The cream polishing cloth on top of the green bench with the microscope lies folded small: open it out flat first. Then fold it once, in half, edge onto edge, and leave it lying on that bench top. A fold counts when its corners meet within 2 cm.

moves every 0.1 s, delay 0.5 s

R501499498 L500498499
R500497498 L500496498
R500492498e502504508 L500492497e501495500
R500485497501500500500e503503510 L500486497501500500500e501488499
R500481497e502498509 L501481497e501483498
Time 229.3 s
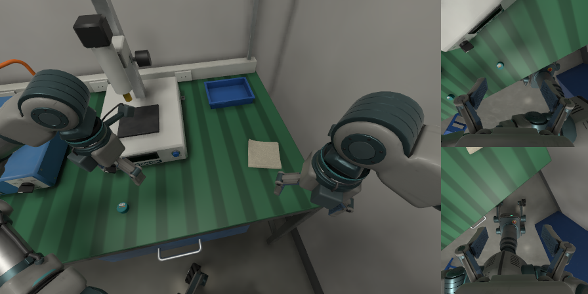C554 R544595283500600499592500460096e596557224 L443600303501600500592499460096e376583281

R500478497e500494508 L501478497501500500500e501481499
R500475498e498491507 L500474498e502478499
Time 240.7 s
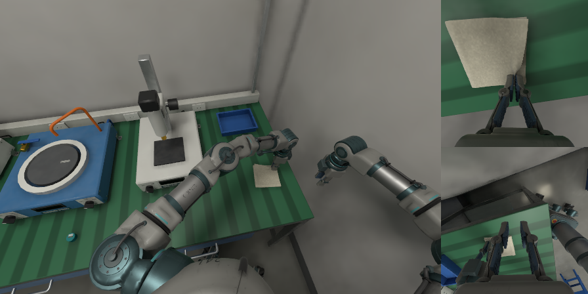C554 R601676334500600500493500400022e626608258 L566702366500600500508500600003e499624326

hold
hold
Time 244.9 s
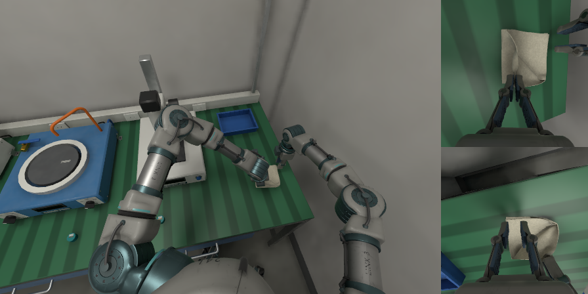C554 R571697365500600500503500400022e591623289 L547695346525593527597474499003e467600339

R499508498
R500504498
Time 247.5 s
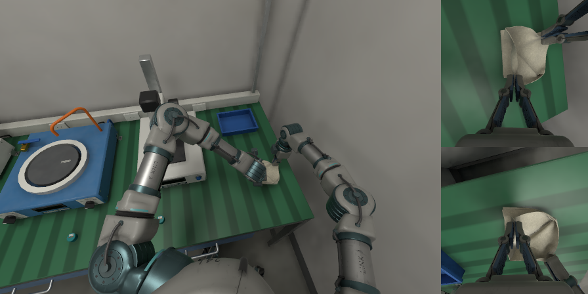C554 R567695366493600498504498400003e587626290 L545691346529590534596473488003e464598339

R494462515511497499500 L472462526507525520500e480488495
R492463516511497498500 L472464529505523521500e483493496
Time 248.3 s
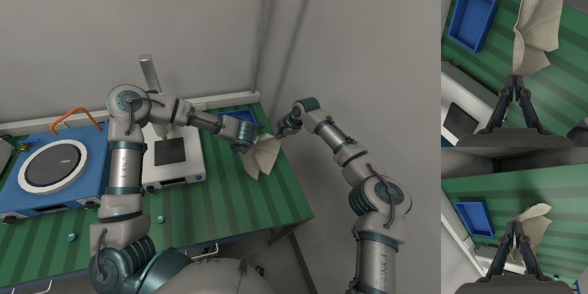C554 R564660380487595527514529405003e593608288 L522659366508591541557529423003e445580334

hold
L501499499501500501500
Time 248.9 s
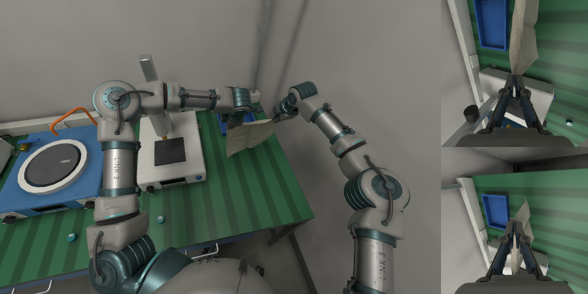C554 R559645388491591541519542411003e588601289 L510644381491591541519542411003e442576332

L501498498e504499500
hold
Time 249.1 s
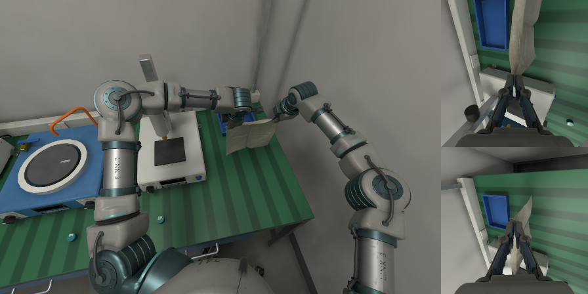C554 R559645388491591541519542411003e588601289 L510644381491591541519542411003e442576332

hold
hold
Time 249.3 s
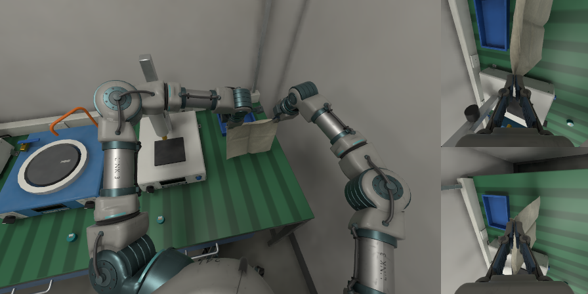C554 R559645388491591541519542411003e588601289 L510644381491591541519542411003e442576332

hold
hold
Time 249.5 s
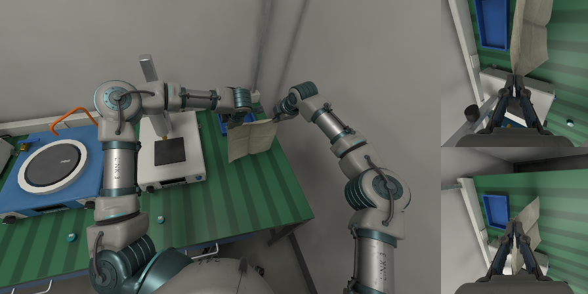C554 R559645388491591541519542411003e588601289 L511644381491591541519542411003e442576332

hold
hold
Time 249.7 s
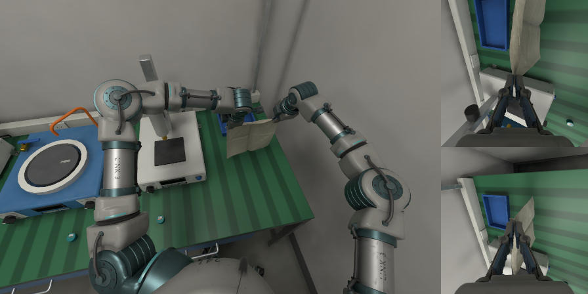C554 R559645388491591541519542411003e588601289 L511644381491591541519542411003e442575331

hold
hold
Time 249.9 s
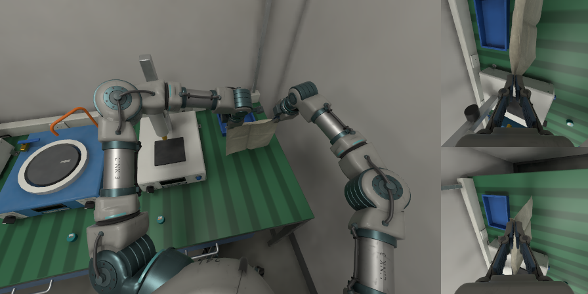C554 R559645388491591541519542411003e588601289 L511644381491591541519542411003e442575331

hold
hold
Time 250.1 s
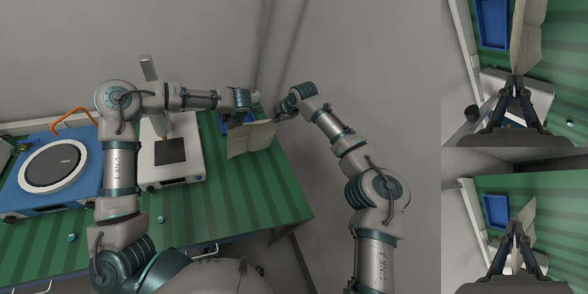C554 R559645388491591541519542411003e588601289 L511644381491591541519542411003e442575331

hold
hold
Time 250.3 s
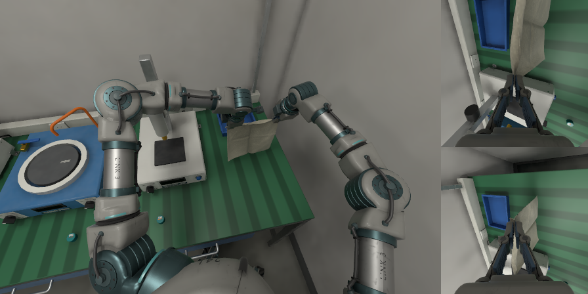C554 R559645388491591541519542411003e588601289 L511644381491591541519542411003e442575331

hold
hold
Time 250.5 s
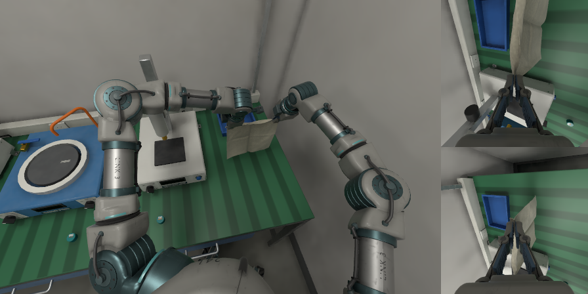C554 R559645388491591541519542411003e588601289 L511644381491591541519542411003e442575331

hold
hold
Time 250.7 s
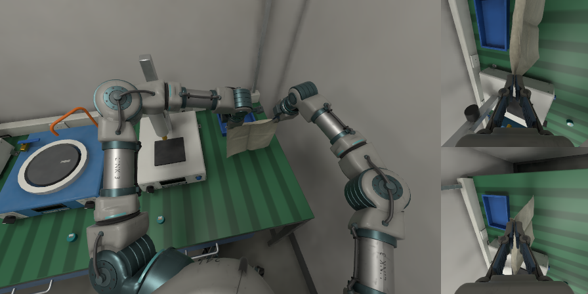C554 R559645388491591541519542411003e588601289 L511644381491591541519542411003e442575331

hold
hold
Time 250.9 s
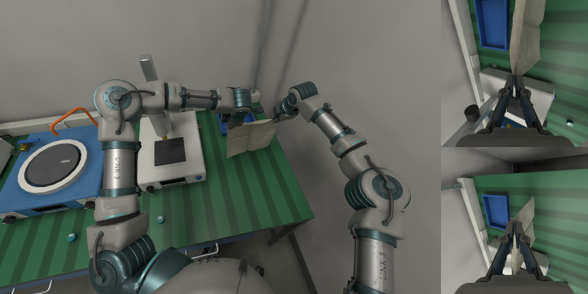C554 R559645388491591541519542411003e588601289 L511644381491591541519542411003e442575331

hold
hold
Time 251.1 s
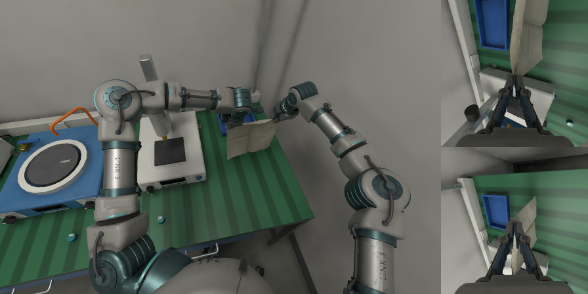C554 R559645388491591541519542411003e588601289 L511644381491591541519542411003e442575331

hold
hold
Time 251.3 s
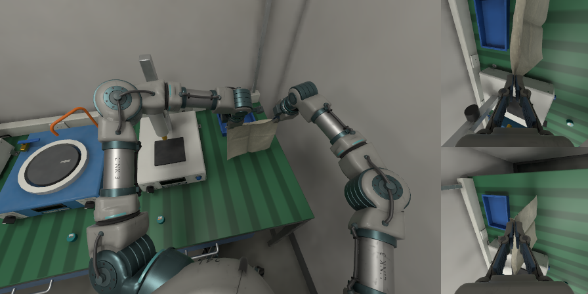C554 R559645388491591541519542411003e588601289 L511644381491591541519542411003e442575331

hold
hold
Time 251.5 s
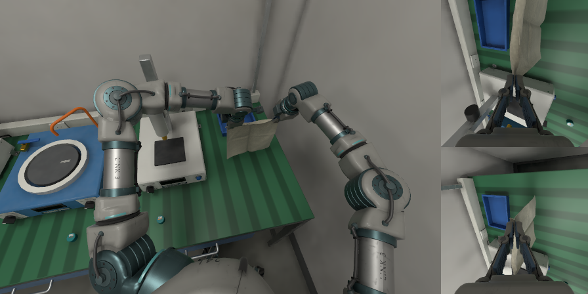C554 R559645388491591541519542411003e588601289 L511644381491591541519542411003e442575331

hold
hold
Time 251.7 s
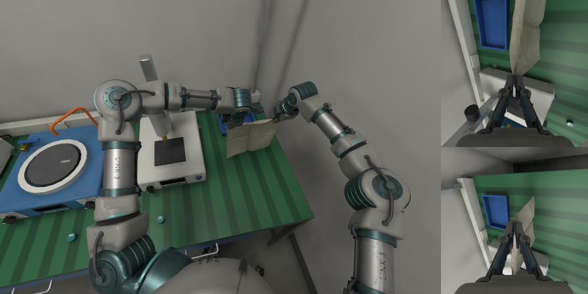C554 R559645388491591541519542411003e588601289 L511644381491591541519542411003e442575331

hold
hold
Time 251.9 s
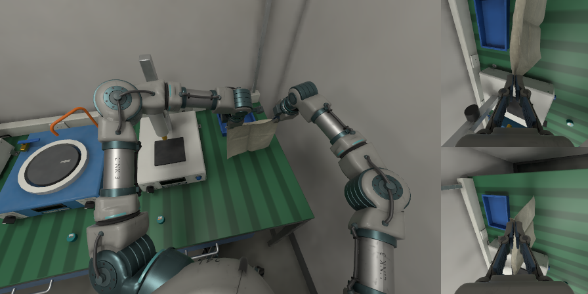C554 R559645388491591541519542411003e588601289 L511644381491591541519542411003e442575331

hold
hold
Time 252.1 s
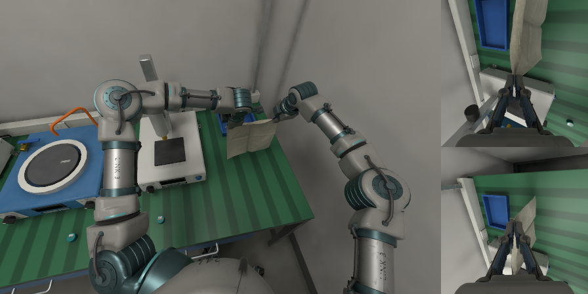C554 R559645388491591541519542411003e588601289 L511644381491591541519542411003e442575331

hold
hold
hold
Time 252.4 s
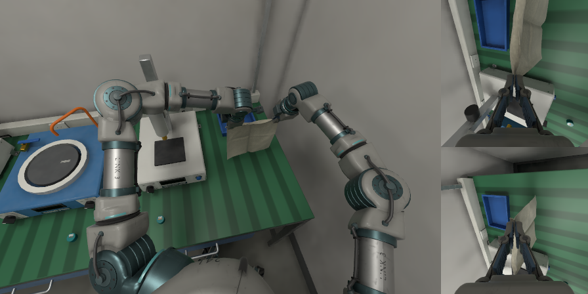C554 R559645388491591541519542411003e588601289 L511644381491591541519542411003e442575331

R502518488 L502517488
R505536478e527513490 L504536478e503521511
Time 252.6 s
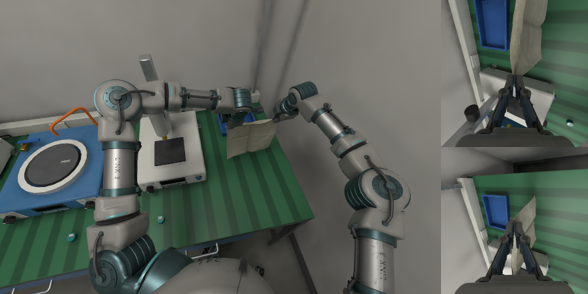C554 R559645388491591541519542411003e588601289 L511644381491591541519542411003e442575331

R508542472500500500500 L506541471e504524512
R508538469499500500500 L507537468499500500500e508517509
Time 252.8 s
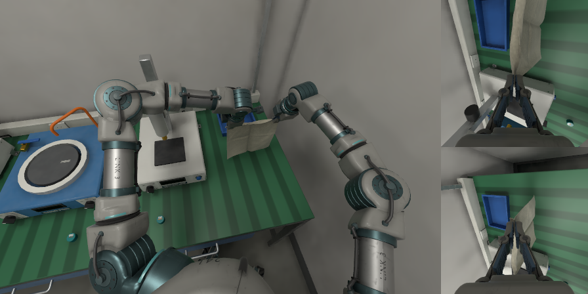C554 R559645388491591541519542411003e588601289 L511644381491591541519542411003e442575331

R508536464498500500500 L507535465498500499500e511513507
R508534462497500500500 L507533462497500499500e513513506
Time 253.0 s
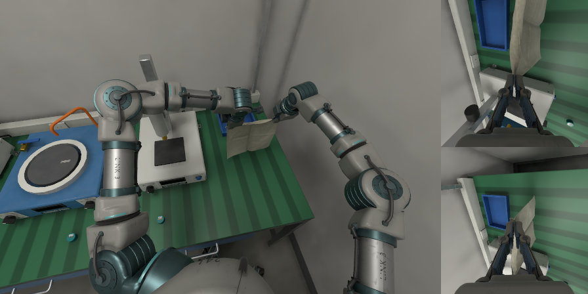C554 R559646388491591541519542411003e588601289 L511645381491591542519543412003e442575331

R508534462496500499500 L507533462496500499500e515514506
R509533463496500499500 L507533463496500500500
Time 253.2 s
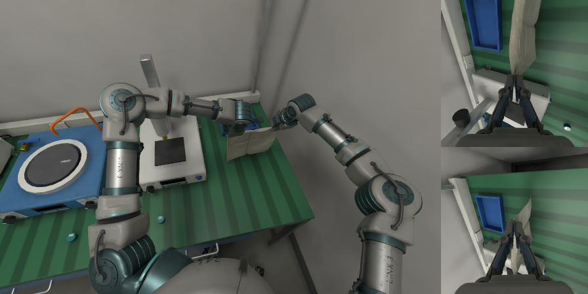C554 R560655383491591541519542411003e594604286 L512654375491591541519542411003e443578333

R508533463496500500500 L507533462496500500500
R508534462496500499500 L507533462496500499500
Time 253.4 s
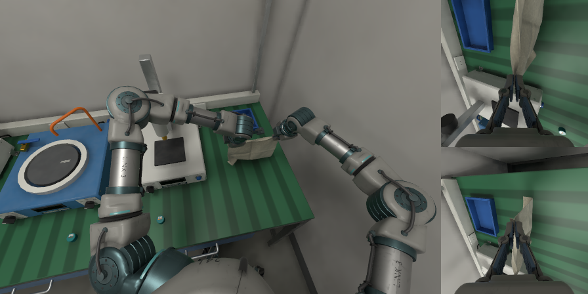C554 R562664376492591541519542411003e601606283 L513663368491591541519542411003e444582335

R508533462495500499500 L507531462495500499500
R508531463494500499500 L507530463495500499500
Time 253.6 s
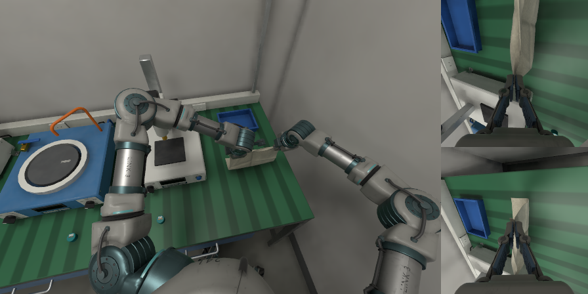C554 R563672368492592539519540410003e607608279 L515671361492592539519539410003e447584336

R508529464494500499500 L507527464495500499500e518519503
R507525465494500499500e509508490 L506524465494500498500e517518501
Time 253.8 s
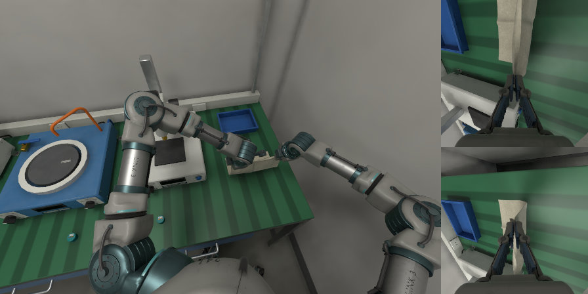C554 R565680360493593536519537409003e612610276 L517679353492593536519537409003e450588338

R507521467494500498500 L506521467493500498500
R505517471493500498500 L505518470493500499500
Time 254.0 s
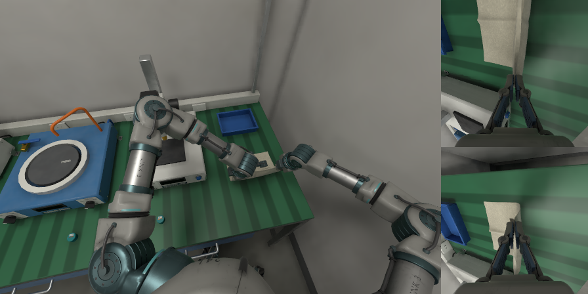C554 R566687352493594534520534408003e616613272 L518686345493594533520534408003e454592339

R504513477493500499500 L503512476494500499500
R503509482495500499500 L502508483495500499500
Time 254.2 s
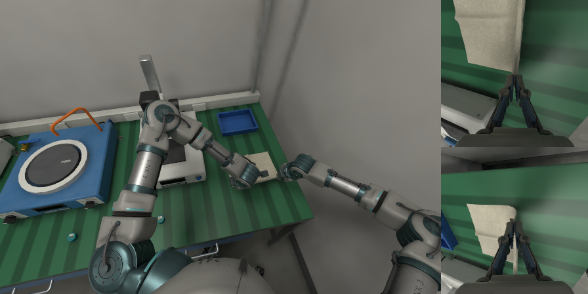C554 R568694344494595530520530407003e619616269 L520693337493595530520530407003e458596340

R501503490497500499500 L501503491
R500500496 L499500496
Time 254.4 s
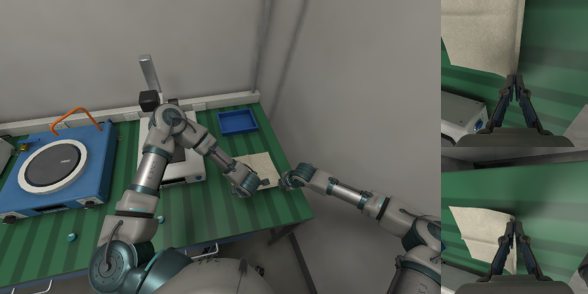C554 R570699336495596526520526406003e621618266 L521698329495597525520526406003e462600340

hold
hold
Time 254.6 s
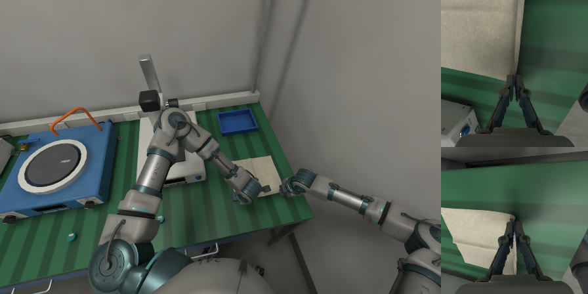C554 R571703331496598521520521404003e623619265 L523702323495598521520521404003e465604341

L499499500
hold
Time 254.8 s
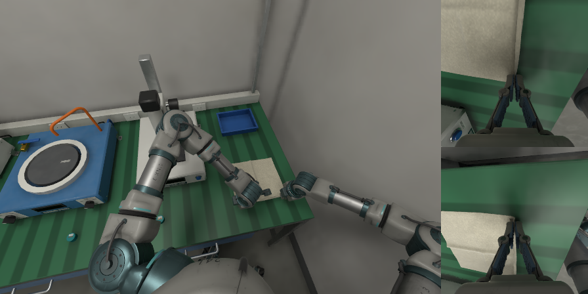C554 R571705327496598518521518404003e623620264 L523704320496598518521518404003e466606341

R499498500
R499498501
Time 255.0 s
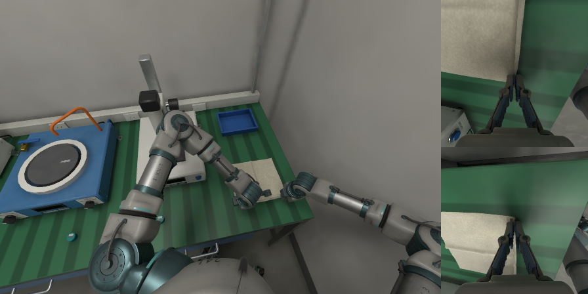C554 R571705327496598517521518404003e624620264 L523704320496598518521518404003e466606341

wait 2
R499499499
hold
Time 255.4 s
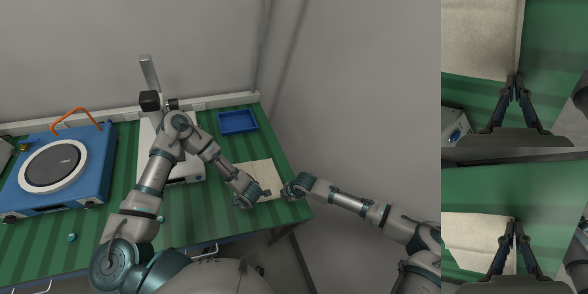C554 R572705327496598517521517404003e624620264 L523704320496598517521518404003e466606341

R499498499500500500519 L499499499500500500519
hold
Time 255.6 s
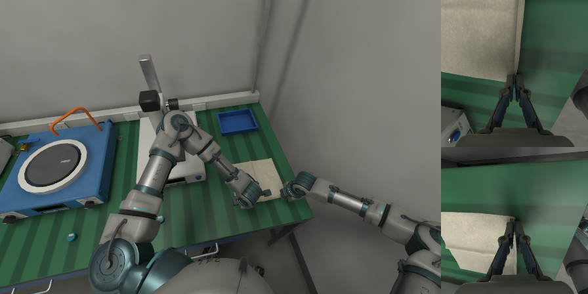C554 R571705327497598517521517404003e623620264 L523704320496598517521518404003e466606341

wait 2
R500496500499500500500 L500495500498500499500
R502490501495500499500 L501490500495500499500
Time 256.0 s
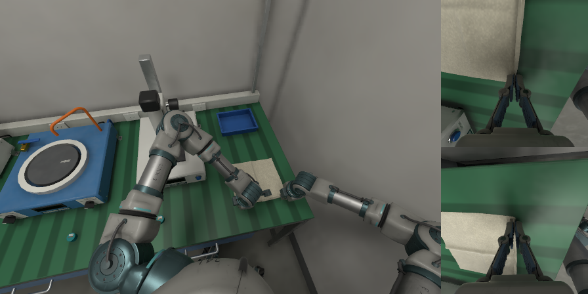C554 R571705327497598517521517404003e623620264 L523704320496598517521518404003e466606341

R505483502491500498500 L503483501491500498500
R508477502488500497500 L505477502488500497500
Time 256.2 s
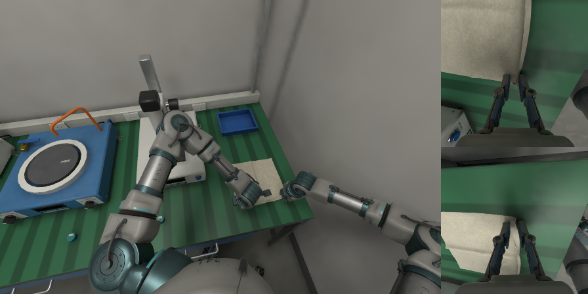C554 R571705327496598517521517404022e623620264 L523704320496598517521518404022e466606341

R506479502489500498500e490488511 L504479502490500497500e483494501
R502488501 L501489501495500499500e494496500
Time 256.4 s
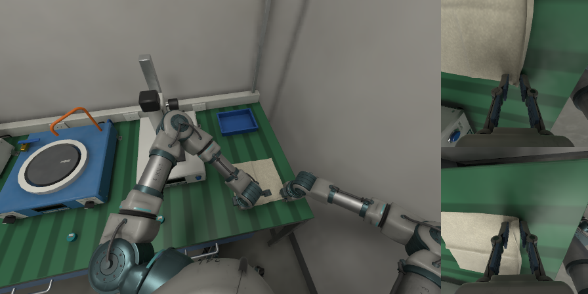C554 R571705327496599517521517404022e623620264 L523704320496598517520517404022e466606341

L500497500498500500500
R500499499500500499500
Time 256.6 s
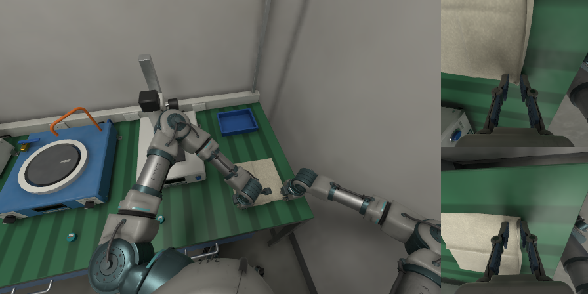C554 R572702328497599512521512403022e623619265 L524701320497599512521512403022e464606341

hold
hold
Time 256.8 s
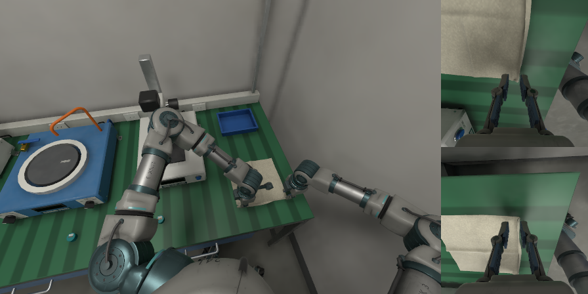C554 R575698328499600503521503402022e621616266 L525696321499600503521503402022e459604341

hold
hold
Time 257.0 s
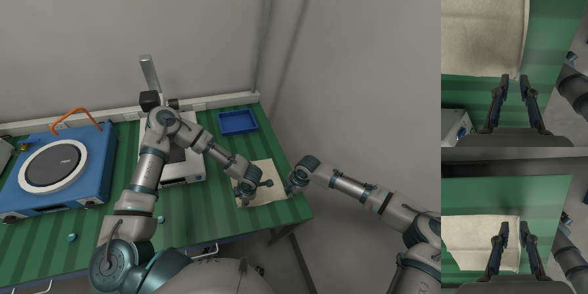C554 R575696328499600500521500402022e620614268 L526695321500600500521500402022e458603341

L498499499
hold
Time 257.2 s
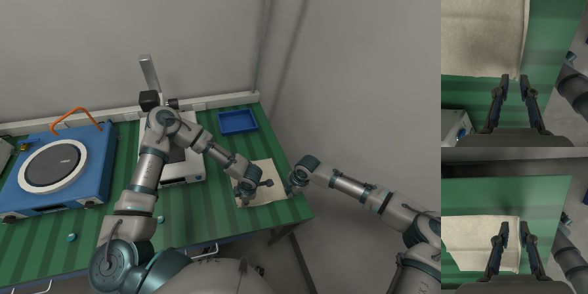C554 R575696329500600500521500402022e620614268 L525695321500600500521500402022e458603341

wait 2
R496507496500501500500 L498507497500501500500
R494515493 L496516495
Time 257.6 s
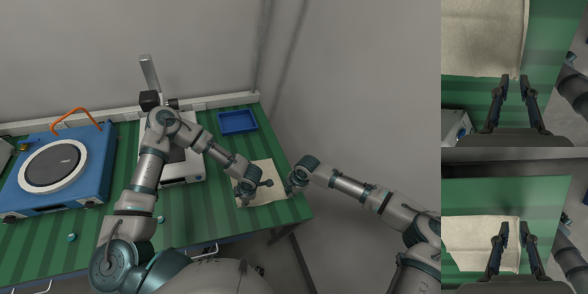C554 R575696329500600500521500402022e620614268 L525695321500600500521500402022e458603341

R494517494500501500500 L496519496
R496514496 L497516497
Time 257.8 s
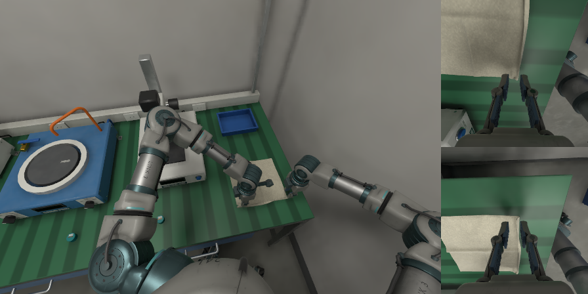C554 R575696329500600500521500402022e620614268 L525695321500600500521500402022e457603341

R498510497 L498512498500501499500
R499507498 L499508499
L499504499
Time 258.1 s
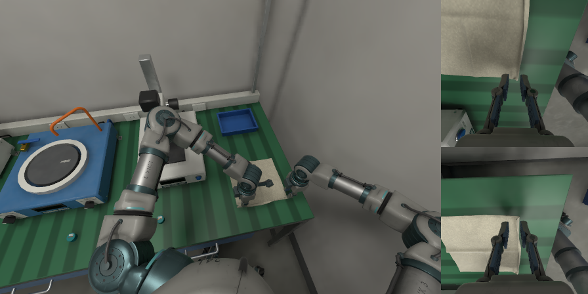C554 R574698328500600500520500402022e620615268 L525696321500600500520500402022e458604342

hold
hold
